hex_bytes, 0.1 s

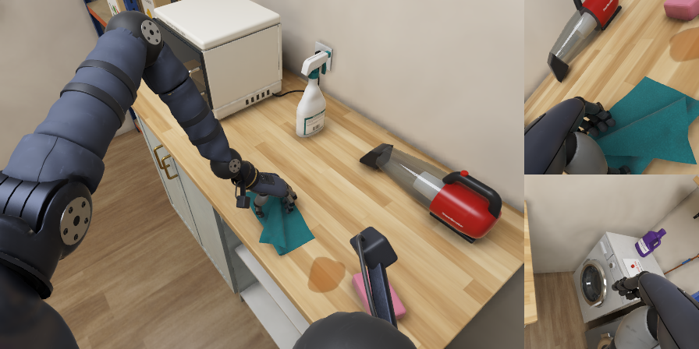R 143 399 39, 0 100 0, 99 0 -15, 96, tips 15 -12 123, 21 106 124, 4 106 125, -13 107 122, -28 104 102. L -5 736 559, 0 100 0, -98 0 -21, 58, tips 15 -11 124, 21 -84 126, 4 -84 125, -13 -84 122, -28 -86 109. Camera 1651, -4 73 69, 100 5 0

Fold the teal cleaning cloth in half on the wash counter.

80080080080080080000080080080080080080080080080080080080080080080080686A7FD80781079A66D800800800800800800800800800800800800800800800
